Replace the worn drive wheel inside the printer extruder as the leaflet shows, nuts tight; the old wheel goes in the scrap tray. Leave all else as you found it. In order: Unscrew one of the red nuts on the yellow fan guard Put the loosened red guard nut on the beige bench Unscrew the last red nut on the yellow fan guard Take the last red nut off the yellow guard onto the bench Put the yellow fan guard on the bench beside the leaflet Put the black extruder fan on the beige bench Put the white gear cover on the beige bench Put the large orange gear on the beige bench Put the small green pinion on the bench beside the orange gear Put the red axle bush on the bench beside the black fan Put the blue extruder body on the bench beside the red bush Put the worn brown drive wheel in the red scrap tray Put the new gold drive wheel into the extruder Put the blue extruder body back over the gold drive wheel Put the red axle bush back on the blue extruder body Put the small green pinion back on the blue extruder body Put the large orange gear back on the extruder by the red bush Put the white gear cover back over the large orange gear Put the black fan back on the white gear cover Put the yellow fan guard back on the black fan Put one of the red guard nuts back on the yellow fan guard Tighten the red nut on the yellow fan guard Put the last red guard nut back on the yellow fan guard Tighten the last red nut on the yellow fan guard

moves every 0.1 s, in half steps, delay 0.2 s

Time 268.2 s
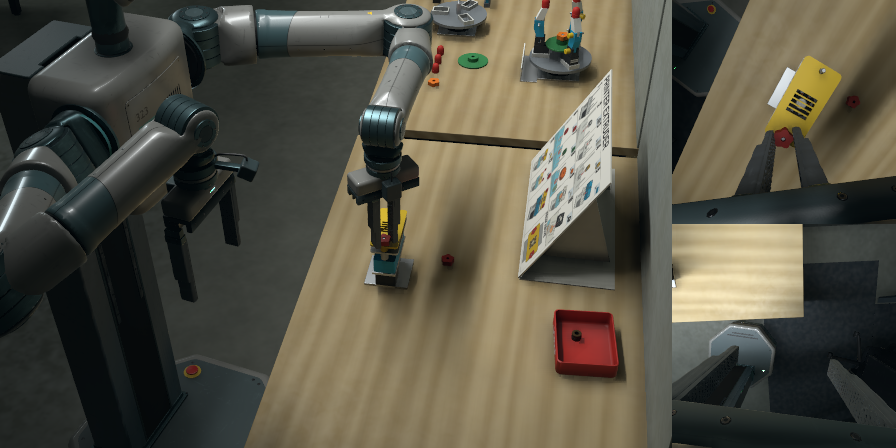C539 R439739529500600500461500408128e380696471 L508795610500600500592500539025e523726691

hold
hold
L500504498500502500517
hold
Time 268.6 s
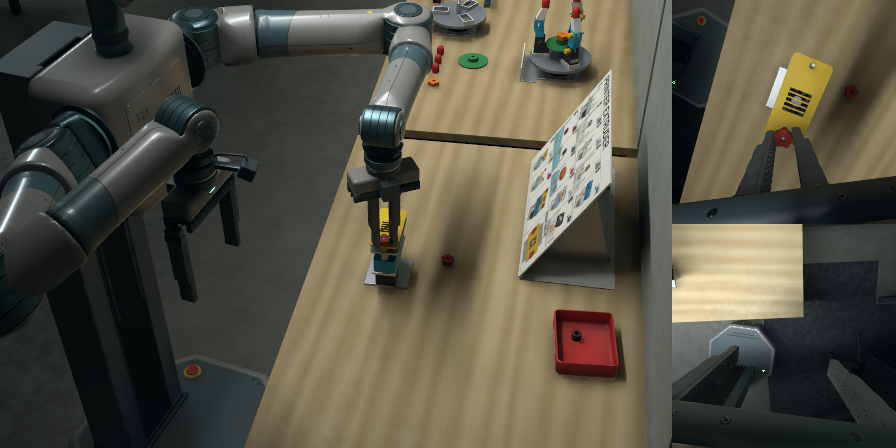C539 R439739529500600500461500408128e380697471 L508795609500600499595500530025e523725691

L500502498
hold
L501500496
L501490496
L502478498502496500500
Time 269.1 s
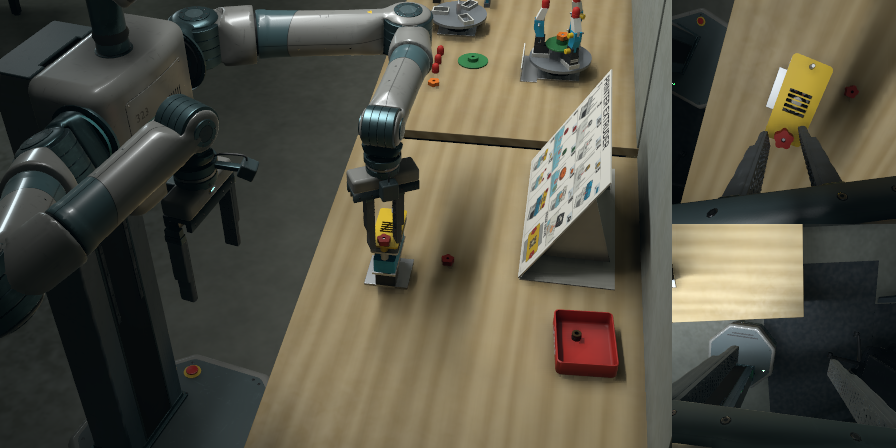C539 R439739529500600500461500408128e380697471 L507795610500600499596500529042e523725691

L512462503502478500500
L523454509500454500500
L534464515500426500500
L542480521500406500500
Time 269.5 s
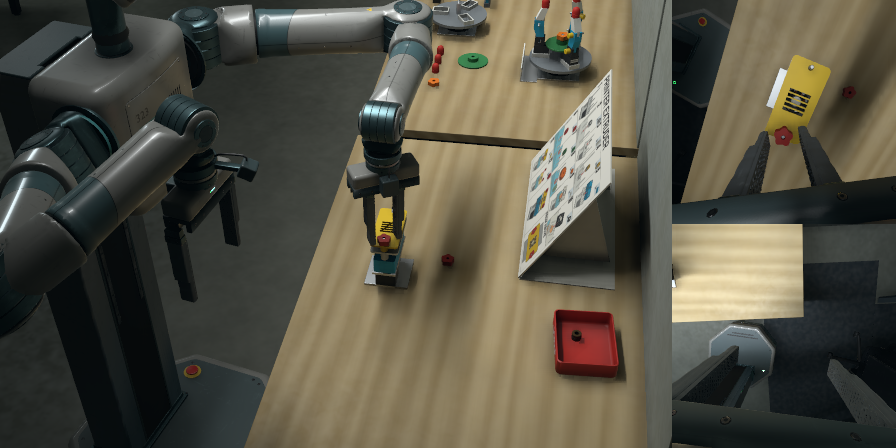C539 R439739529500600500461500408128e380697471 L508792610500600500595500532042e523723691

L546496524500396502500
L550502525500392500500
L550502525500392500500e495498544
L550502525502390500500e494494540
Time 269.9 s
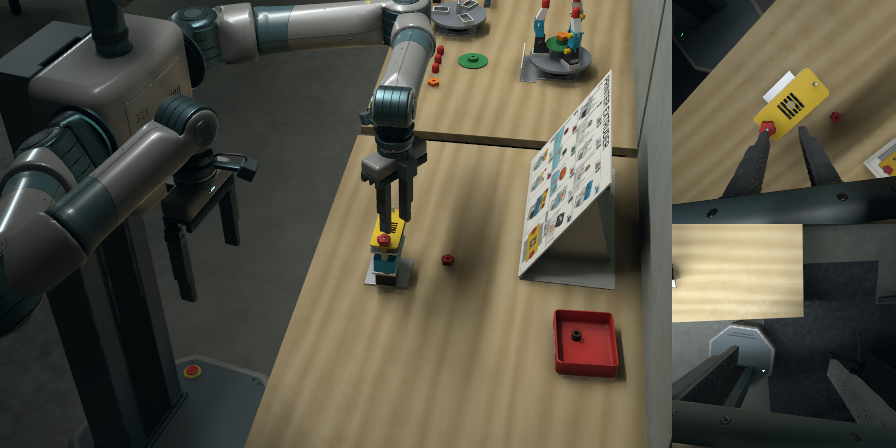C539 R438739529500600500461500408128e380697471 L514787613500600499568500573042e523721696

L548502525500390500500e494494540
L548504525500390500500e494500540
L548502525500392500500e494500538
L550502523500392500500e493498533
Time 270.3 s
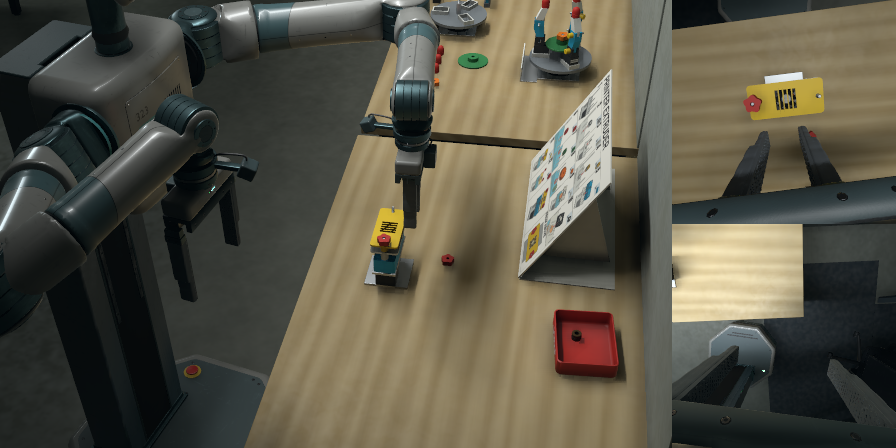C539 R439739529500600500461500408128e380696471 L521787617500600499518501598042e522720701

L548506525502392500500
L550512525502392500500
L548526525500392500500
L548540523500394500500
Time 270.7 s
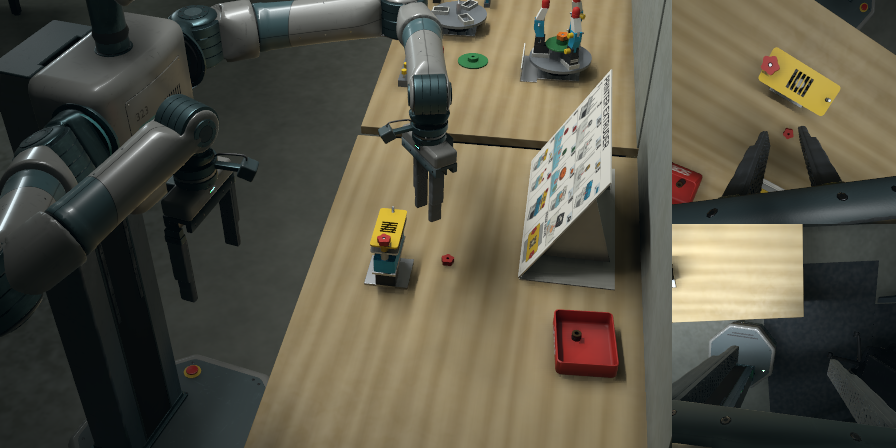C539 R438739529500600500461500408128e380696471 L531787623500600499448501586042e522720705

L541562519500410500500e492528527
Re512492503 L532578515500430500500e494534519
L519592508500456500500
L509600504500476498500
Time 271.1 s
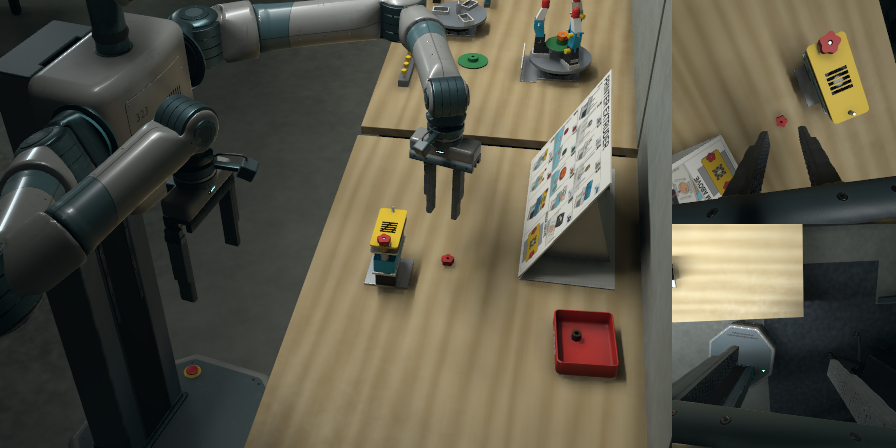C539 R438739529500600500461500408128e380696471 L538793627500600499408500540042e521724708

L506596499
L502592498
L503576497500500500500
L501554496
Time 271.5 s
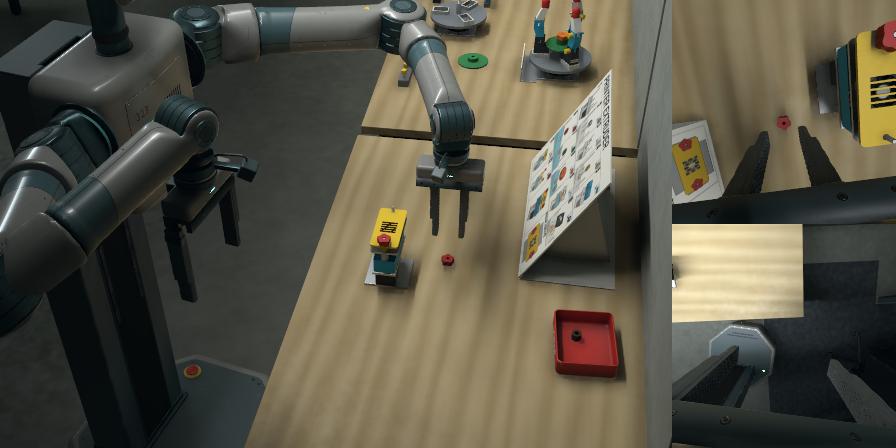C539 R439739529500600500461500408128e380697471 L541809628500600500402500520042e520731708

L500532498
hold
hold
hold
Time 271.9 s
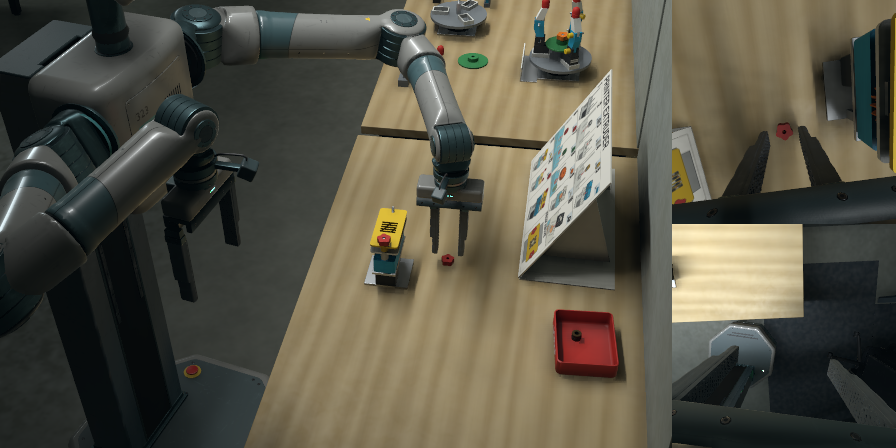C539 R439739529500600500461500408128e380697471 L541819628500600500402500520042e520737707

L503508497
L503516497
L503528497
L503534497
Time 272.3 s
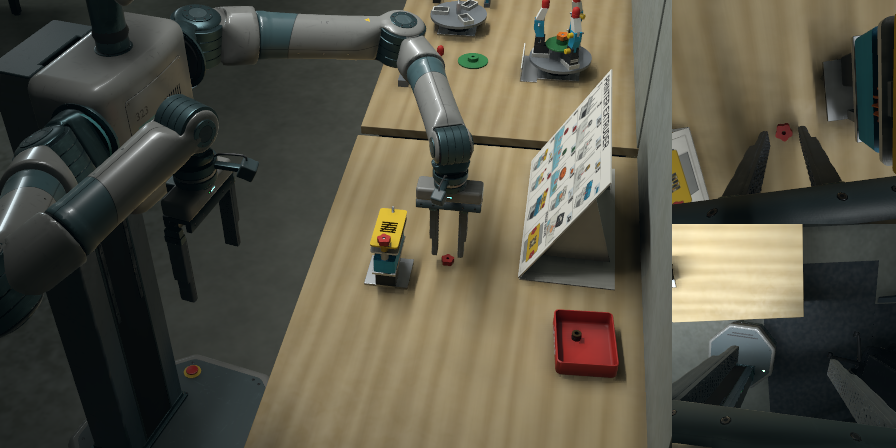C539 R438739529500600500461500408128e380697471 L541820628500600499402500520042e520737707

L502534498500502500500
L502528498e499504506
Le498502510
L501508496
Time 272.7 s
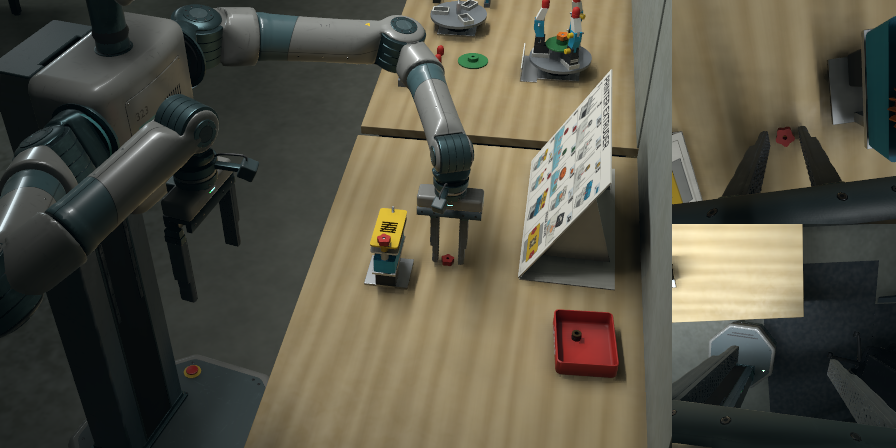C539 R439739529500600500461500408128e380697471 L541825628500600500402500521042e519740707

hold
L500502498500500500472
hold
hold
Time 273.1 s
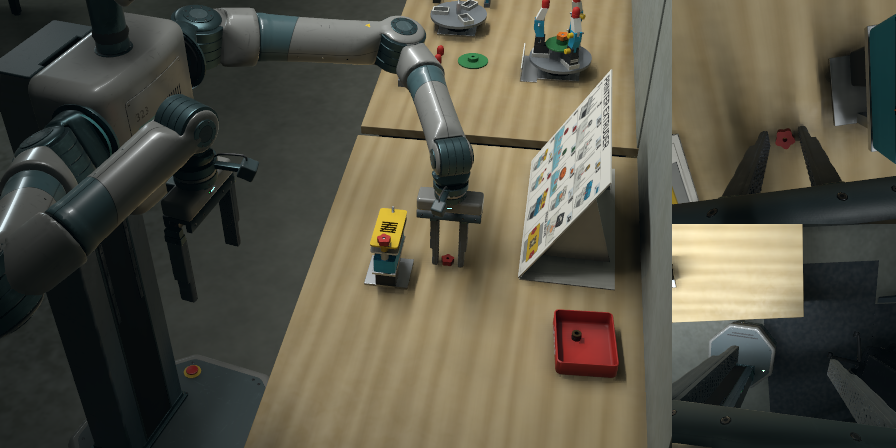C539 R438739529500600500461500408128e380697471 L541826628500600499402500521042e519740706

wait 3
L501492496
L501476496
L501450496
L500426498
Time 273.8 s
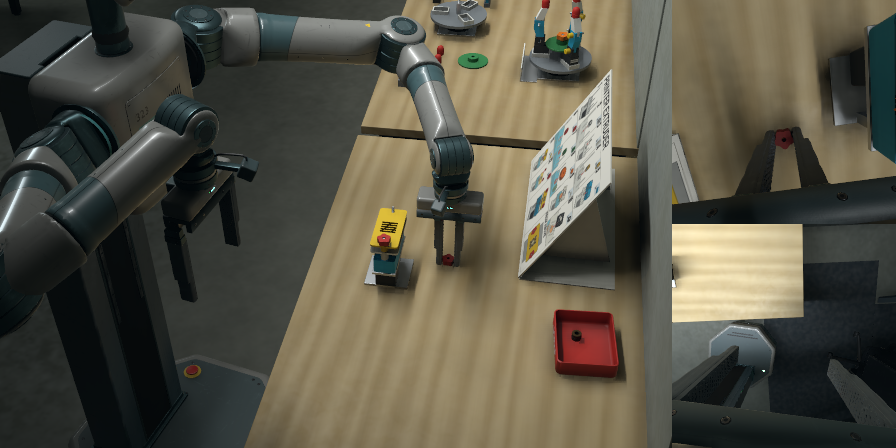C539 R439739529500600500461500408128e380697471 L541826628500600499402500521025e519740707

L500408498
L500400498502500500500e502446519
L498398498502498500500e503438515
L495398497502494500500
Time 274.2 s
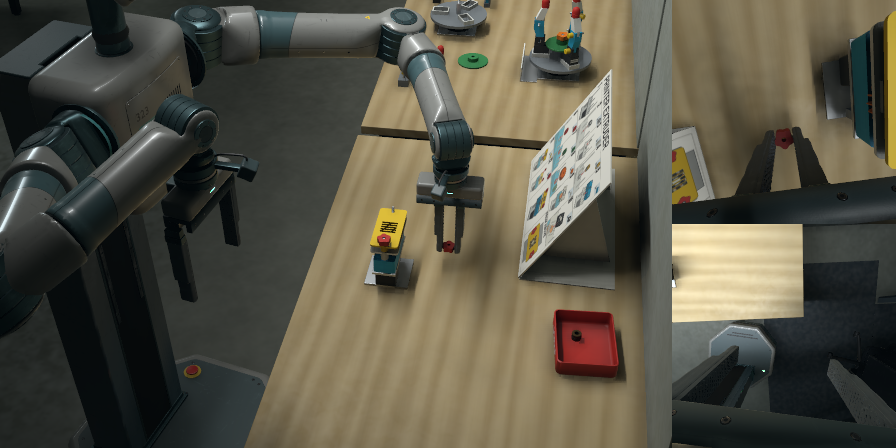C539 R439739529500600500461500408128e380697471 L541815628500600499402501521025e520735708

L482402500502480500500
L466406505502462502500
L443424510500436502500
L423444514500414502500
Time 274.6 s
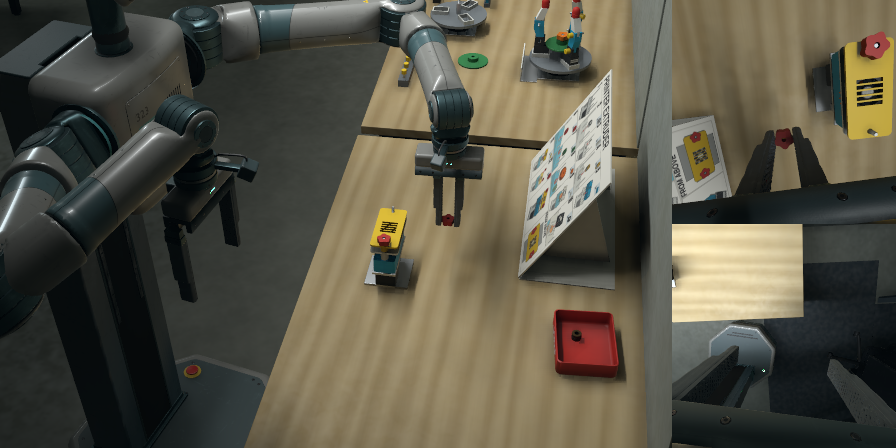C539 R438739529500600500461500408128e380697471 L540797628501600500402501517025e521725709

L410470518500400500500
L406488517500396502500e488488536
L410506518502400502500
L419518515501410504500
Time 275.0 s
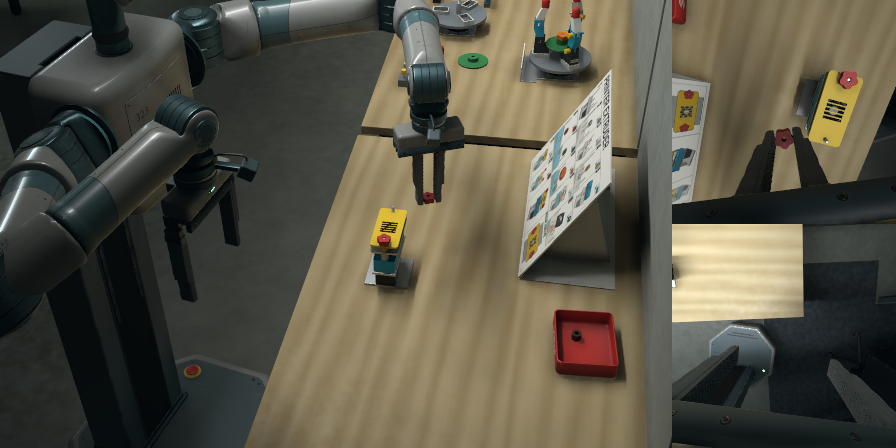C539 R438739529500600500461500408128e380697471 L528786631501600499404501473025e520720713

L443526510500438502500
L469530504500464502500
L488524499
hold
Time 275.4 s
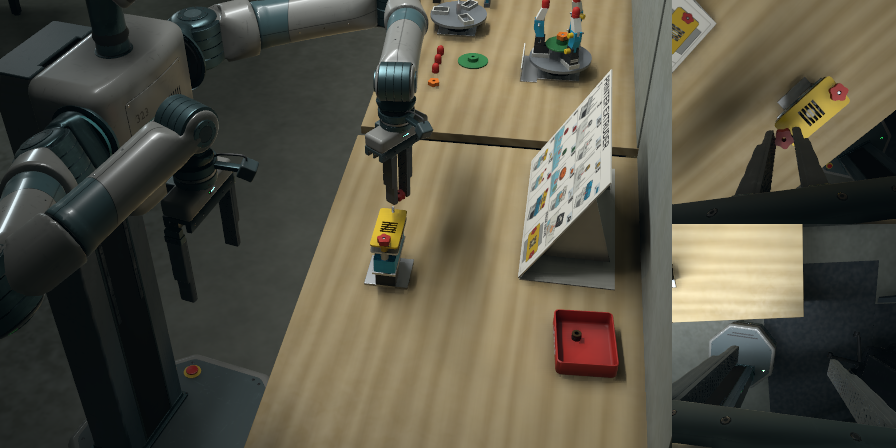C539 R438739529500600500461500408128e380697471 L514787634501600500430501428025e519720716

hold
hold
hold
hold
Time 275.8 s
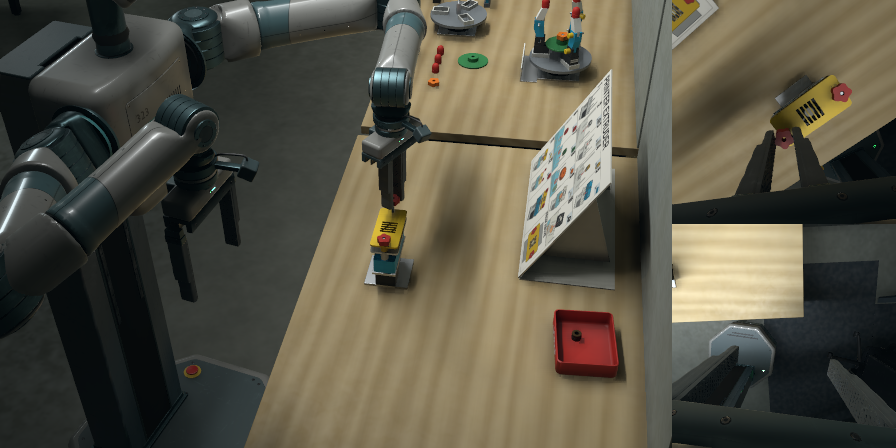C539 R439739529500600500461500408128e380697471 L513790634501600500435500424025e519722717

hold
L503500497
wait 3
L500504498
L498506498502500500500
L498510500
L500512498
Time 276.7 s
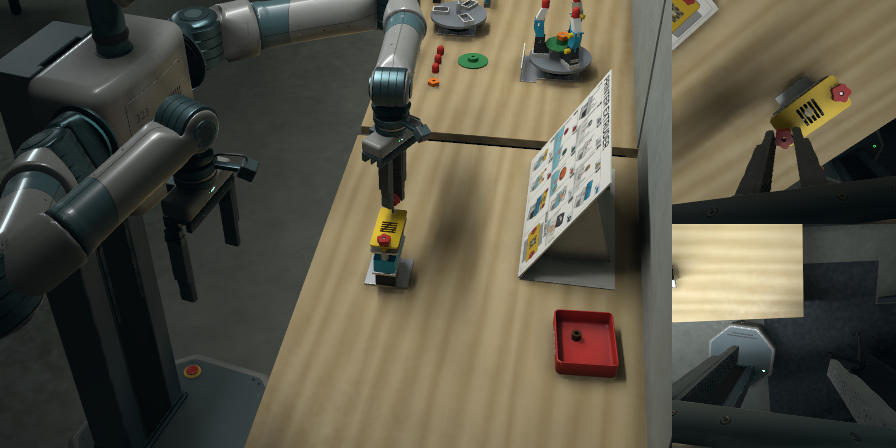C539 R438739529500600500461500408128e380697471 L513790634501600500435500424025e519722717

L500516498
L501518496
L500518498
L500516498
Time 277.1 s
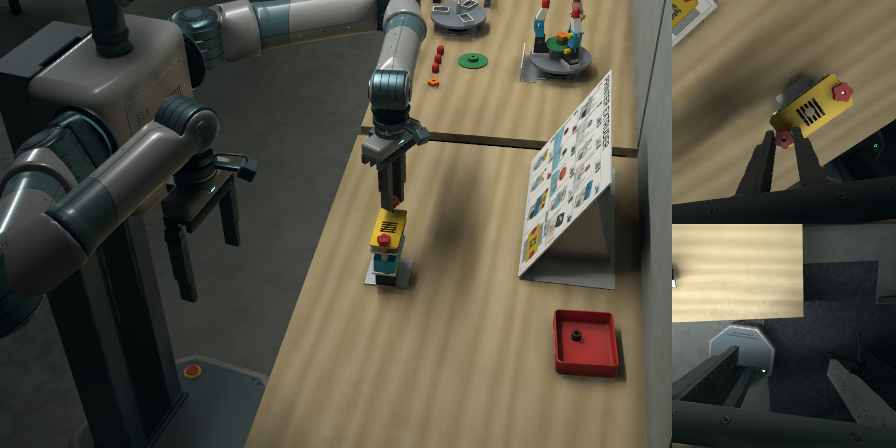C539 R438739529500600500461500408128e380697471 L513791634501600500435501424025e519722716

L500516498
L501514496500508502500
L501510496500546502500
L501506496500590502500
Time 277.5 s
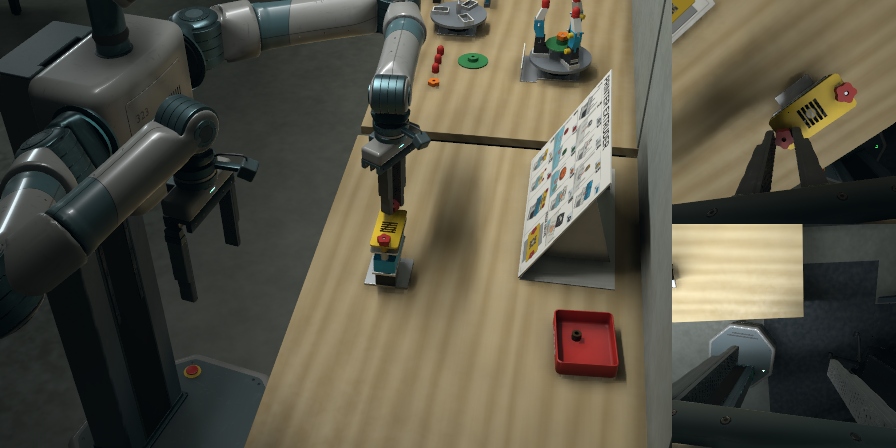C539 R439739529500600500461500408128e380697471 L513794635501600500435501424025e519724716

L501506496500626502500e496492511
L501506496500640500500
L501506496500646500500
L501506496502646500500
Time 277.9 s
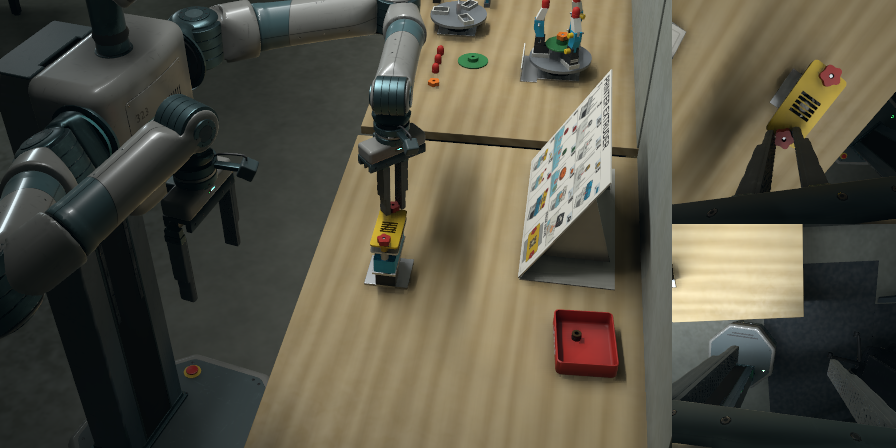C539 R438739529500600500461500408128e380697471 L513794635500600500415500447025e519724717

L501506496502646500500
L501506496502642500500
L501506496502642502500e497494516
L501506496502640502500
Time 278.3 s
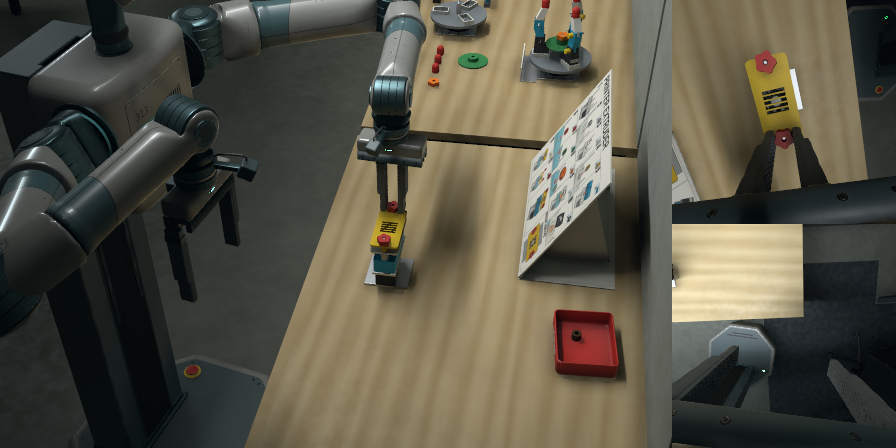C539 R438739529500600500461500408128e380697471 L513794635500600500408500539025e519723716

L501506496502642502500
L501506496502644500500
L501506496502646500500e497496516
L501506496502648500500
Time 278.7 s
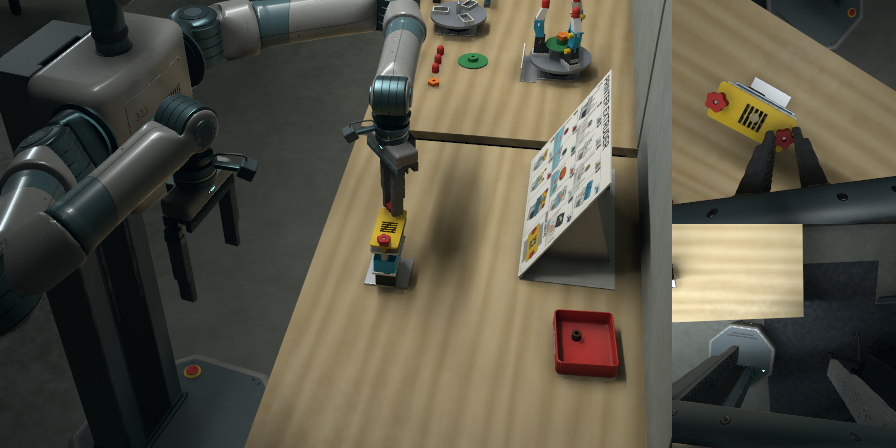C539 R438739529500600500461500408128e380697471 L513794635500600500466500594025e519722716

L500506498502646500500
L500506498502644500500
L501506496502642500500e497496514
L503506497502640500500
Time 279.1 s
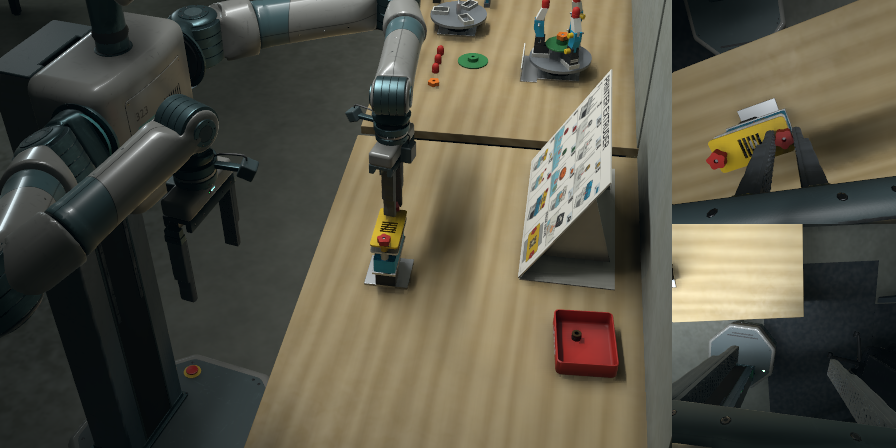C539 R438739529500600500461500408128e380697471 L513794634500600500549500587025e519722716

L503506497502616500500
L503506497502572500500
hold
hold
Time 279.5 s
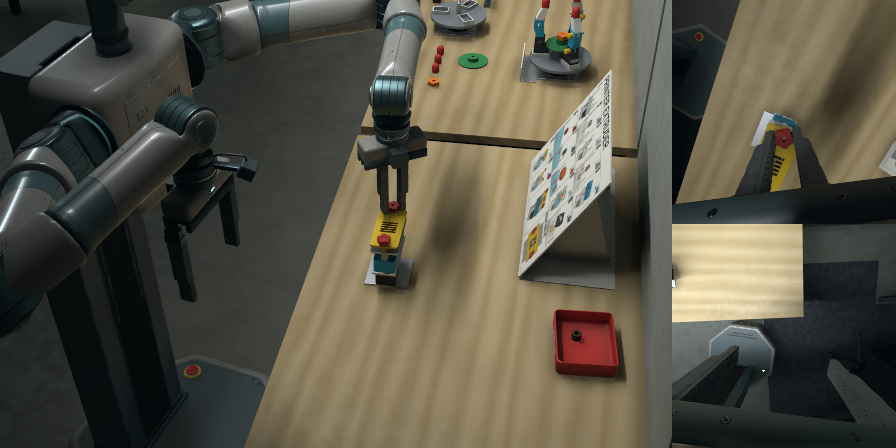C539 R438739529500600500461500408128e380697471 L513794634500600500597500526025e519721717

hold
hold
L503506497500500500514
hold
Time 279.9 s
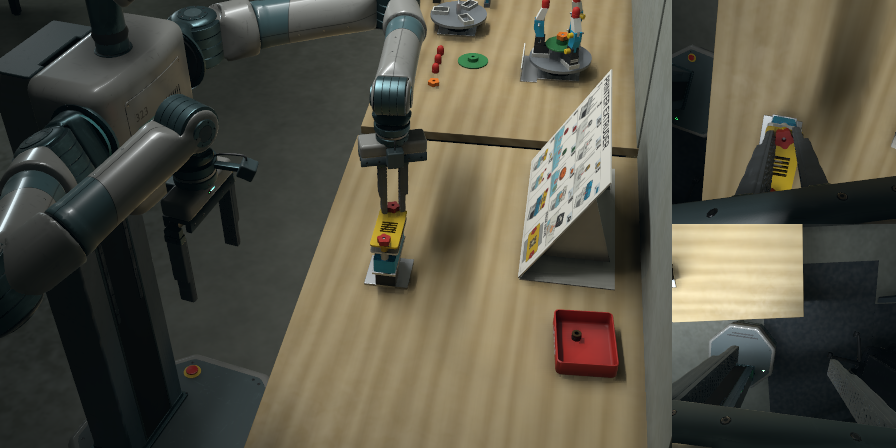C539 R438739529500600500461500408128e380697471 L513795634500600500599500512025e519721716

hold
hold
L500500498502476500500
L500500498500432500500
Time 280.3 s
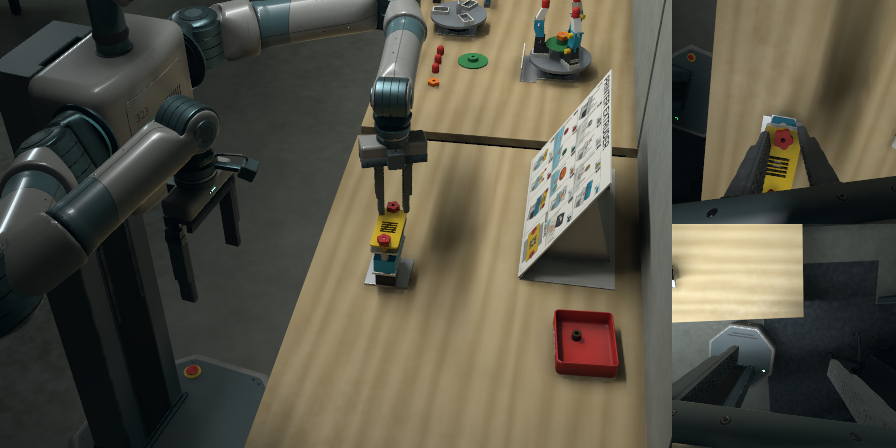C539 R439739529500600500461500408128e380697471 L513795634500600500599500512039e519722717

L500500498500390500500e496496511
L500502498500368500500
L501502496500362500500
L501502496500360500500
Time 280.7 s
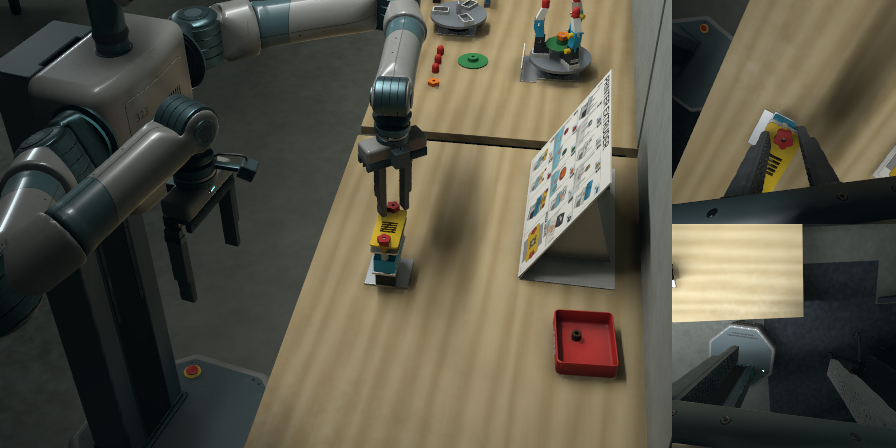C539 R438739529500600500461500408128e380697471 L513795635500600500586500551039e519722717

L503502497500360500500
L502502498502360500500e498498512
L500502498502360500500
L500502498502360500500
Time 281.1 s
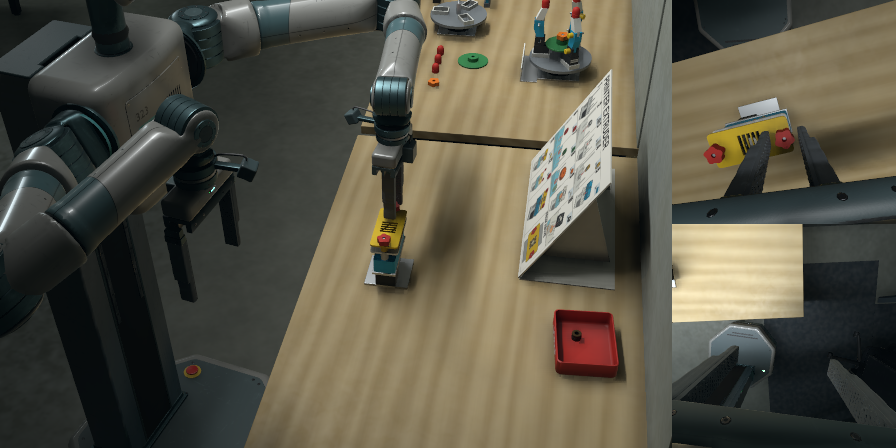C539 R438739529500600500461500408128e380697471 L513795634500600500521500598039e519722717

L501500496500360498500
L500502498500360500500
L500502498500360500500
L502502498500360500500e495502515
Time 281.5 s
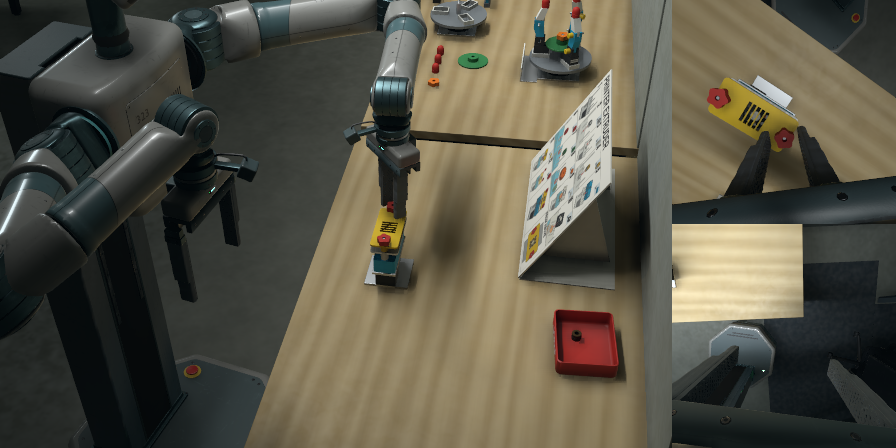C539 R439739529500600500461500408128e380697471 L513795634500600500451500587039e519722716

L503502497500360500500
L501502496500360500500
L501502496500360500500
L500500498502360500500e497500514
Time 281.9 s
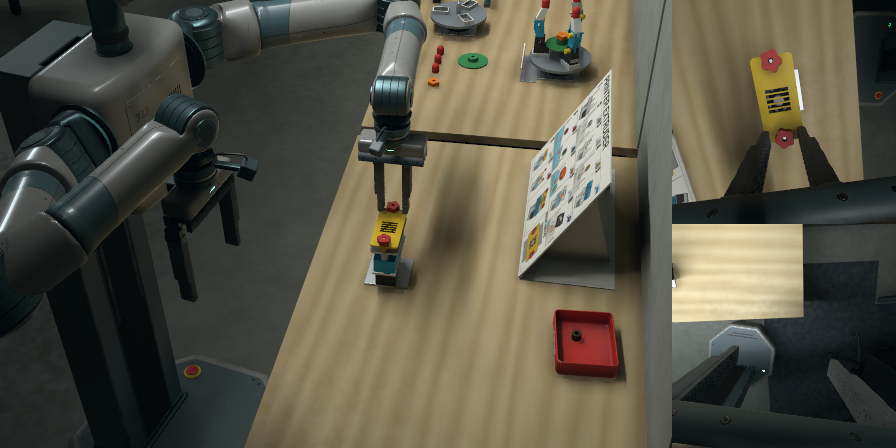C539 R439739529500600500461500408128e380697471 L513795635500600500401500513039e519723717

Re511490504 L500500498502360500500
L501502496500360500500
L501500496500360500500
L500504498500360500500
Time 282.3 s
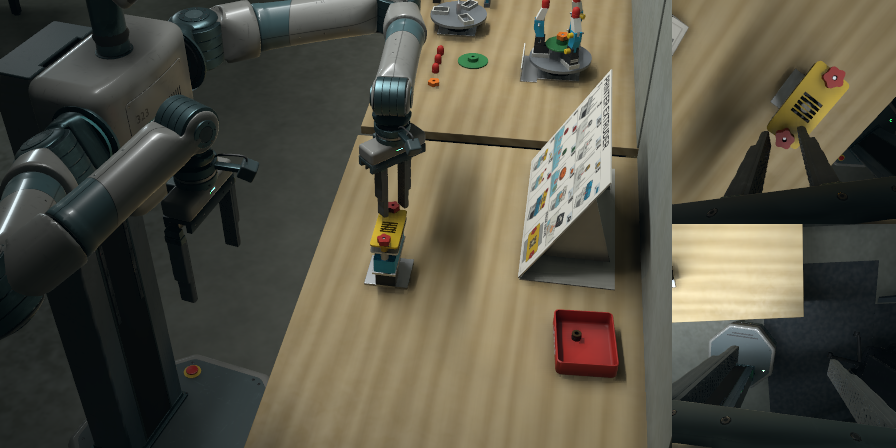C539 R439739529500600500461500408128e380697471 L513795635500600501423500436039e519724716

L500502498500360500500
L503502497500360500500
L503500497500358500500
L500502498500358500500e495502513
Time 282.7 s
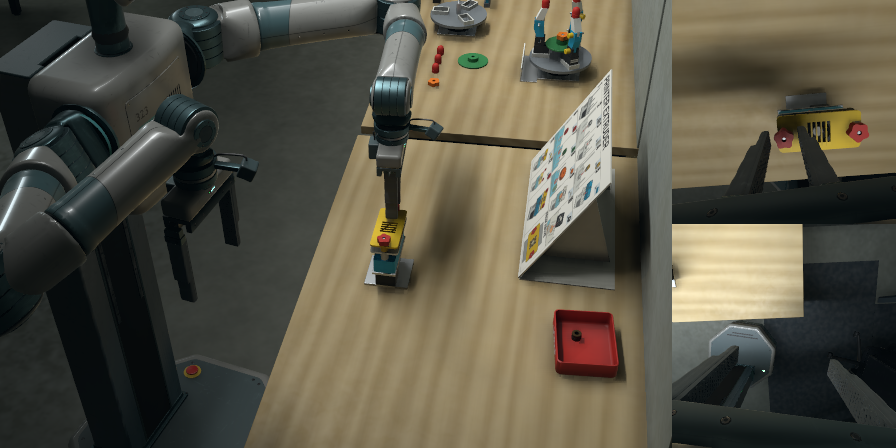C539 R438739529500600500461500408128e380696471 L513795635500600500485500401039e519724716

L500502498500360500500
L500502498500374500500
L501502496500416500500
L501502496500458500500
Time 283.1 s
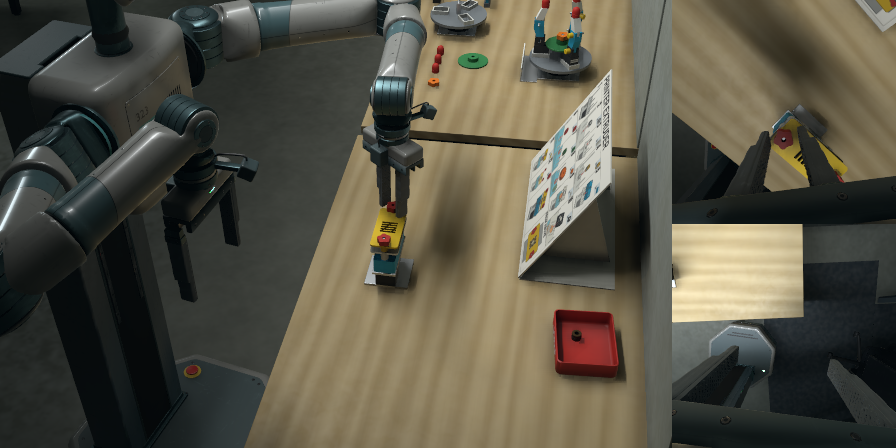C539 R438739529500600500461500408128e380696471 L513794634500600500571500429039e519725716

hold
hold
hold
L500502498500500500475
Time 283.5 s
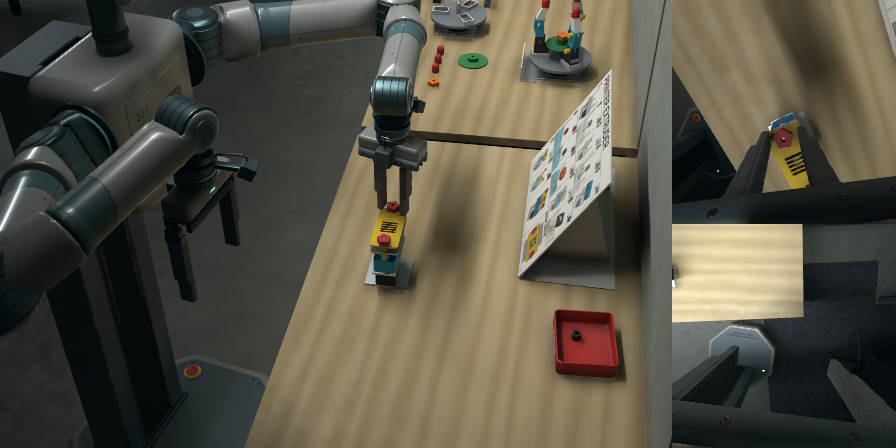C539 R439739529500600500461500408128e380696471 L513794634500600500587500451039e519726716

hold
hold
hold
L503502497500502500500
L503502497500534500500
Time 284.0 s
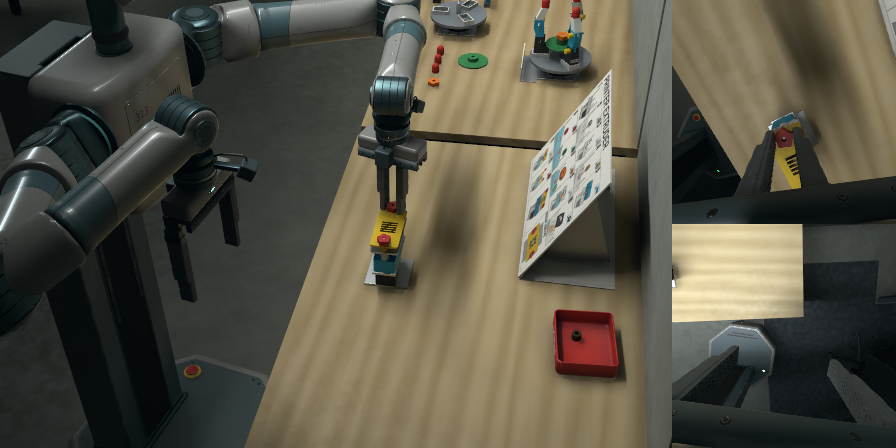C539 R438739529500600500461500408128e380696471 L513794634500600500587500451025e518726717

L503502497500578500500
L503502497500616500500e496492518
L503502497500634500500
L503502497500640500500
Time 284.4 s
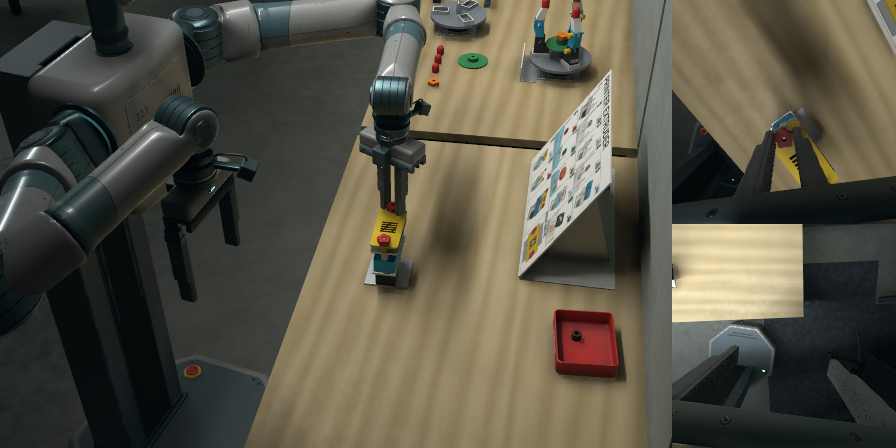C539 R438739529500600500461500408128e380696471 L513794634500600500572500430025e518726717

L503502497500642500500
L503502497500642500500e495494513
L503502497500640500500
L503502497500640500500
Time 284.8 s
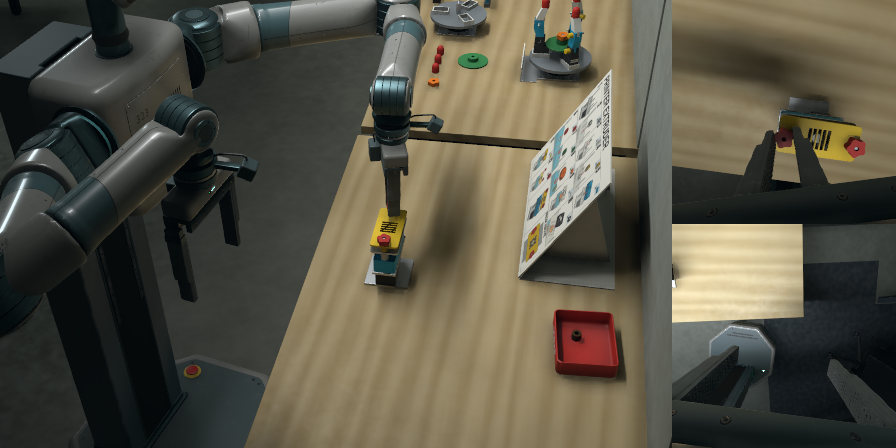C539 R439739529500600500461500408128e380697471 L513794635500600500498500400025e519725717

L503502497500640500500
L503502497500642500500e497492514
L503502497500642500500
L503502497500642500500
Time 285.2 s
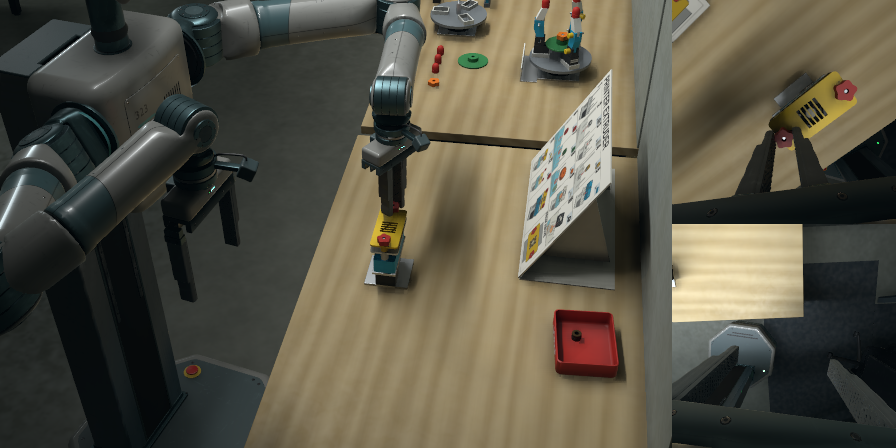C539 R438739529500600500461500408128e380696471 L513794635500600500425500434025e518724717

L503502497500640500500
L503502497500640500500e496490511
L503502497500640500500
L501502496500642500500
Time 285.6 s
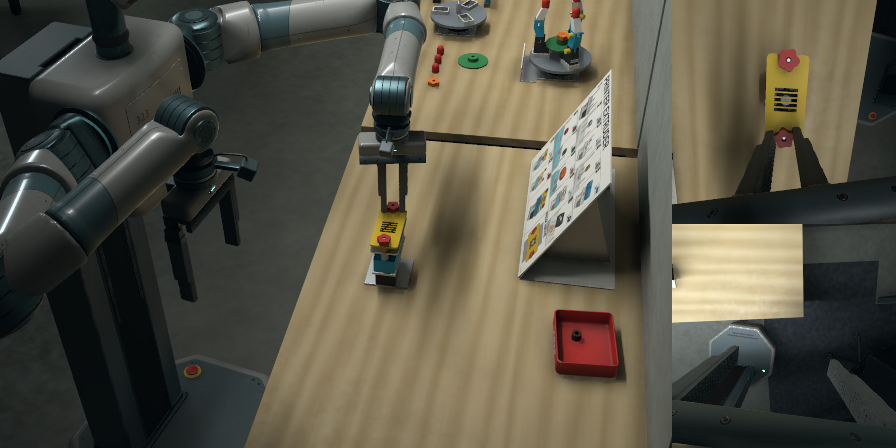C539 R439739529500600500461500408128e380697471 L513794635500600500401500511025e519724717

L501502496500642500500
L501502496500642500500
L501502496500642500500e496496509
L501502496500642500500
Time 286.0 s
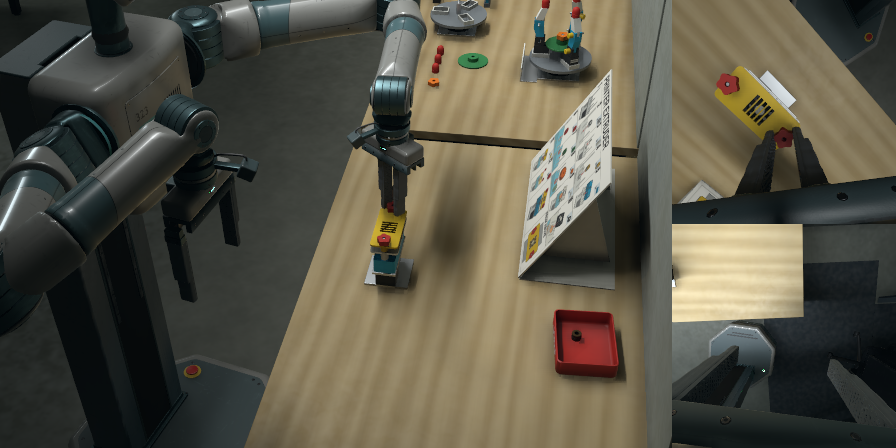C539 R438739529500600500461500408128e380697471 L513794635500600500441500581025e519723717

L501502496500640500500
L501502496500640500500
L503502497500640500500e497492514
L503502497500642500500
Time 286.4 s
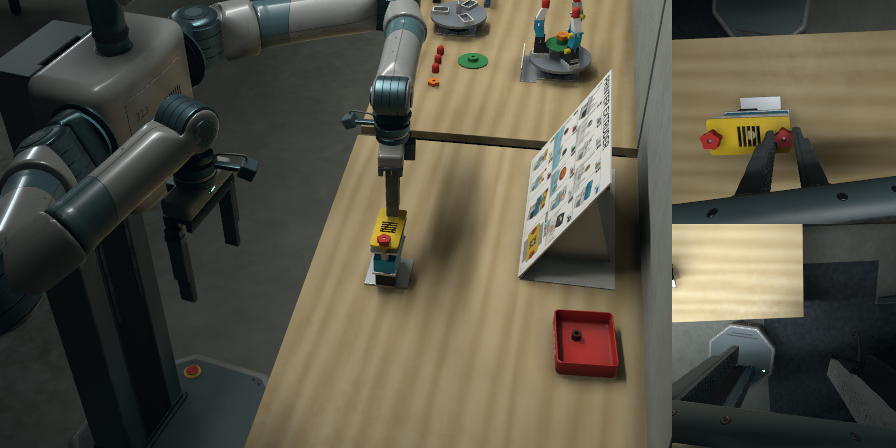C539 R438739529500600500461500408128e380696471 L513795634500600500521500598025e519722717

L503502497500642500500
L503502497500642500500
L503502497500620500500
L503502497500576500500e497492514
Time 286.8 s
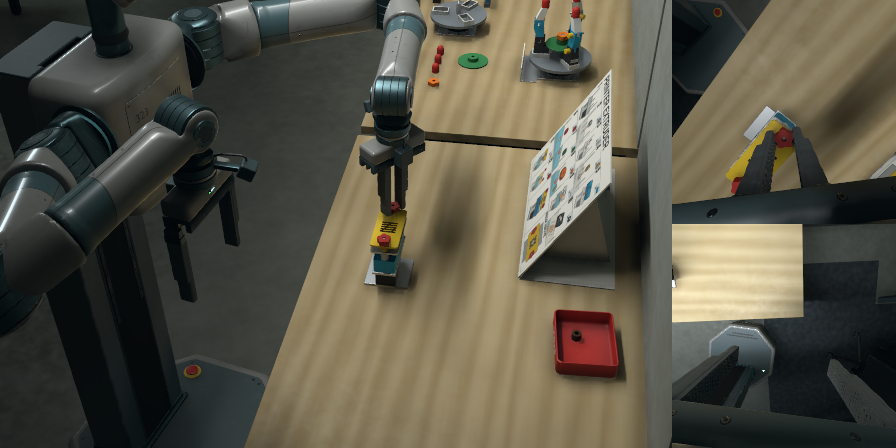C539 R438739529500600500461500408128e380697471 L513795634500600500586500550025e519721716

hold
hold
hold
hold
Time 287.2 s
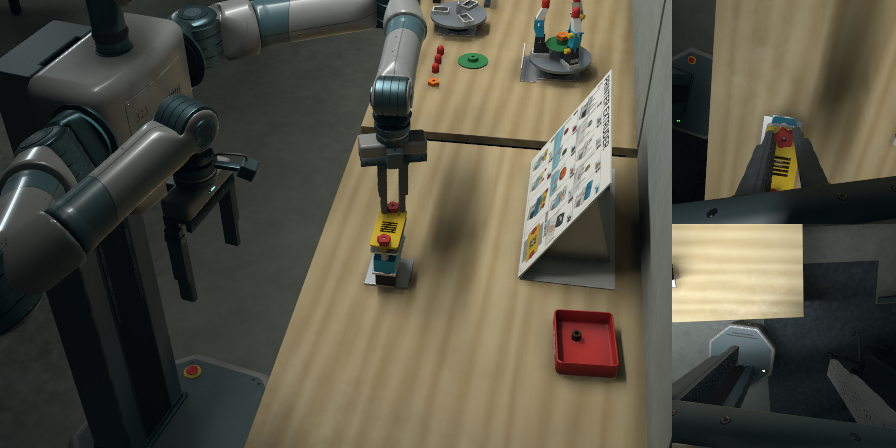C539 R438739529500600500461500408128e380696471 L513795634500600500600500509025e519721716

L503502497500500498515
L502502498500500498514
hold
hold
L500502498500494500500
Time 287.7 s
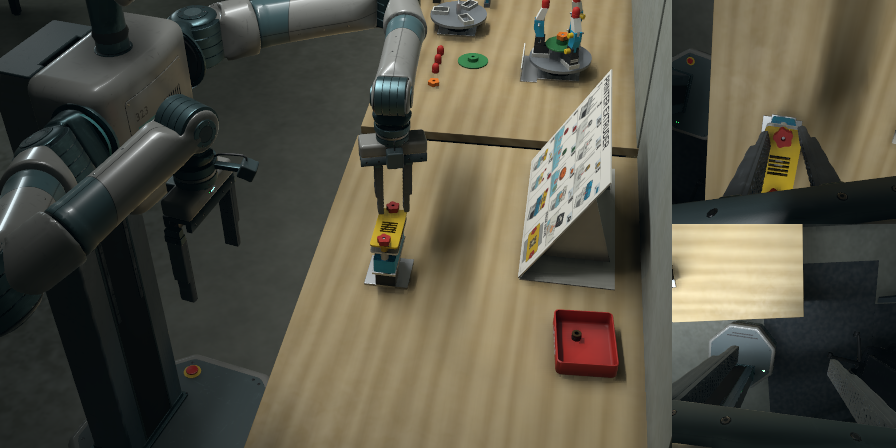C539 R439739529500600500461500408128e380696471 L513795634500600500600500508039e519720716

L501502496500458500500
L501502496500414502500
L501502496500378502500
L500502498500364500500
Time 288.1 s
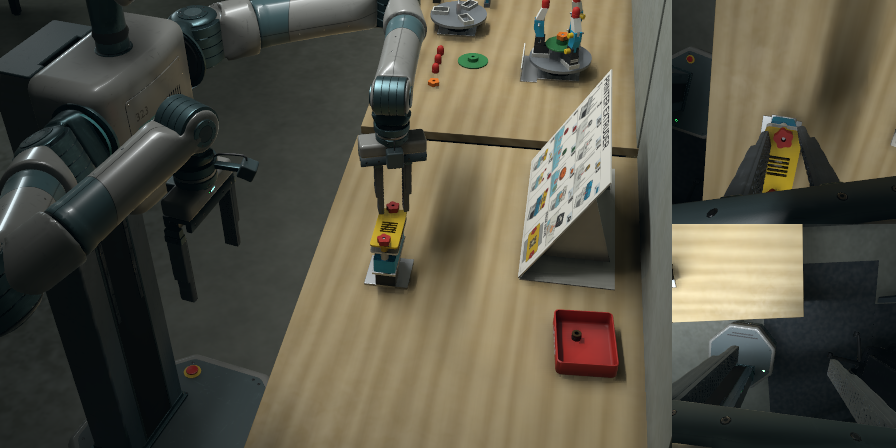C539 R438739529500600500461500408128e380696471 L513795635501600500599499515039e519720716

L500502498500360500500e496500511
L500502498500360500500
L503502497500360500500
L503502497500360500500
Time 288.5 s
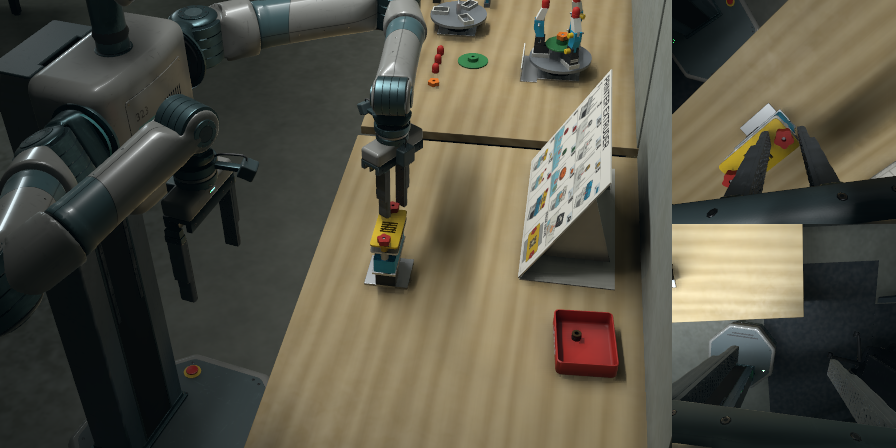C539 R439739529500600500461500408128e380696471 L513795635500600500563500578039e519722717

L503502497500360500500
L500502498500360500500e496500511
L500502498502360500500
L500502498502360500500
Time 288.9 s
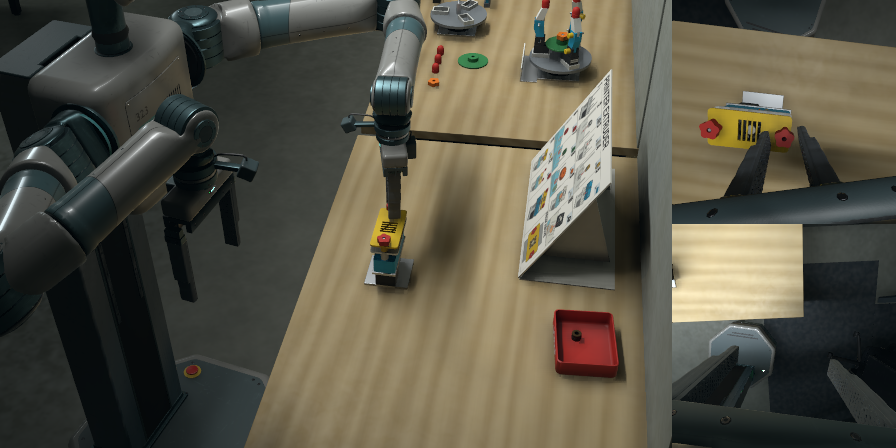C539 R438739529500600500461500408128e380696471 L513795634500600500485500599039e519723717

L501502496500360500500
L501502496500360500500
L500502498500360500500e496500511
L500502498500360500500
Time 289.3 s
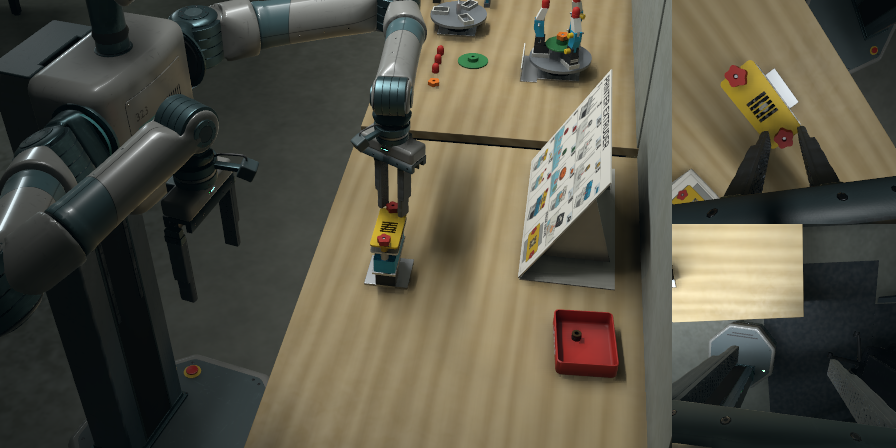C539 R438739529500600500461500408128e380696471 L513795634500600500417500556039e519723717

L501502496500358500500
L501502496500358500500
L500502498500360500500
L502502498500360500500e496502511
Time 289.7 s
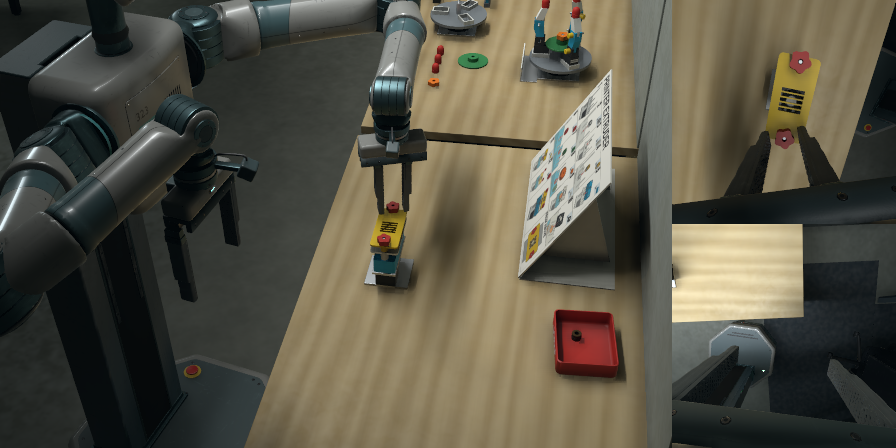C539 R439739529500600500461500408128e380696471 L513795635500600500401500487039e519723717

L500502498500360500500
L501502496500360500500
L501502496500360502500
L501502496500360500500e496504518
